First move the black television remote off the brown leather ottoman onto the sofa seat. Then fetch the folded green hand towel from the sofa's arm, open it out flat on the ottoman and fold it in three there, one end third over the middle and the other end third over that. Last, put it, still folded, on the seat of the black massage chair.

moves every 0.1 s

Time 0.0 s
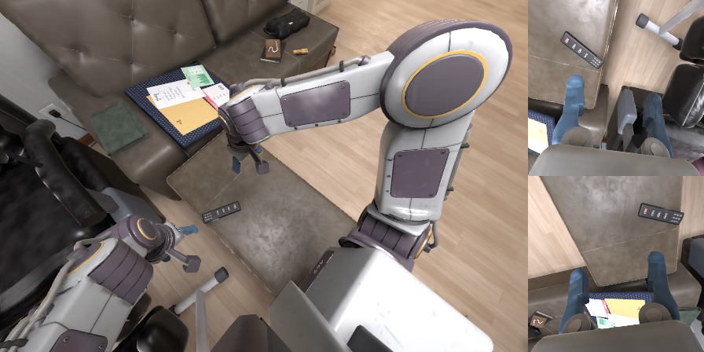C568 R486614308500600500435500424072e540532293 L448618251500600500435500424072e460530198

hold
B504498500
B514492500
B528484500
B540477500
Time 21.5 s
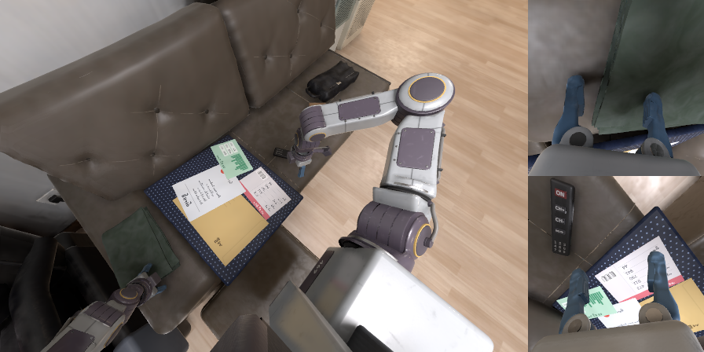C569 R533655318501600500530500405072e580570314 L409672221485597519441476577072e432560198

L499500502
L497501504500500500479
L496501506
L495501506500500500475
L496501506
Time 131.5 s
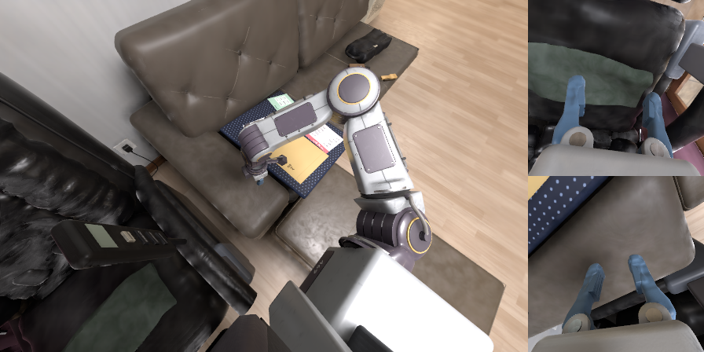C569 R494652306500600500546500411030e542567316 L398623160500600500433500426070e449534158

L525487500499499501500e524480526
Le512490514
hold
hold
hold
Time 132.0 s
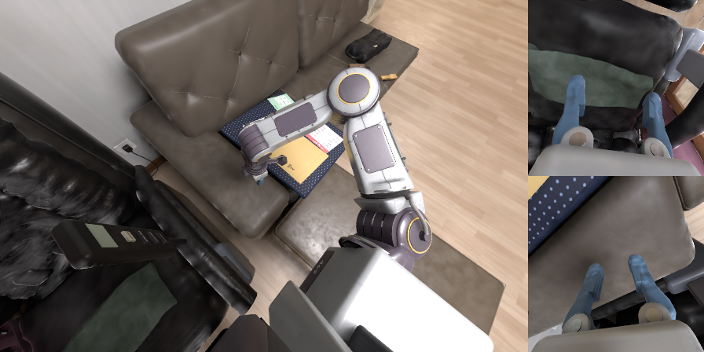C569 R494652306500600500546500411030e542567316 L402621160500600500433499426070e455529164

hold
hold
hold
hold
hold
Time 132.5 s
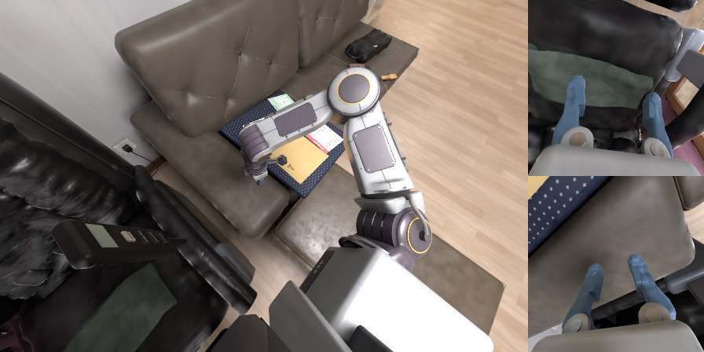C569 R494652306500600500546500411030e542567316 L402621160500600500433500426070e455529164

hold
hold
hold
hold
hold
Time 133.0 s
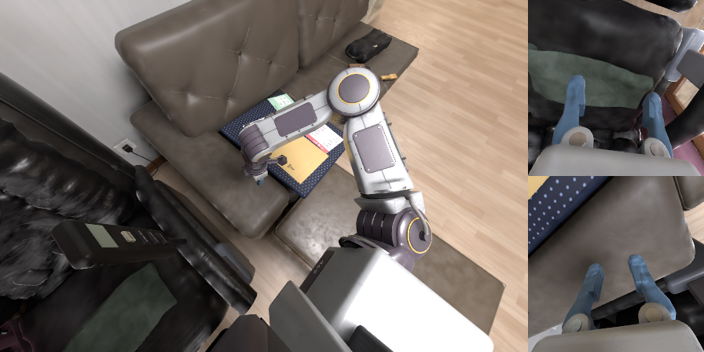C569 R494652306500600500546500411030e542567316 L402621160500600500433500426070e455529164

hold
hold
hold
hold
hold
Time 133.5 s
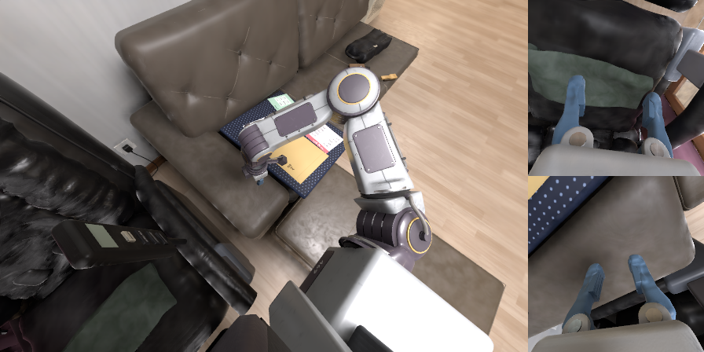C569 R494652306500600500546500411030e542567316 L402621160500600500433500426070e455529164

done
